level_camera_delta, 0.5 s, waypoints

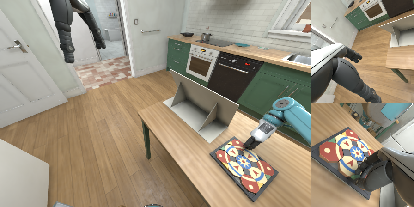R 467 495 247, 0 100 0, -88 0 -47, 6, tips 15 35 124, 24 57 125, 7 55 125. L -169 72 284, 0 100 0, -19 0 -98, 96, tips 15 12 123, 21 -106 124, 4 -106 125. Base. Camera 540, 0 67 75, 100 0 0

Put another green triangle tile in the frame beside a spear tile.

R500509498500499500494t500504499i499497499m500499500 L500500500 B500500500
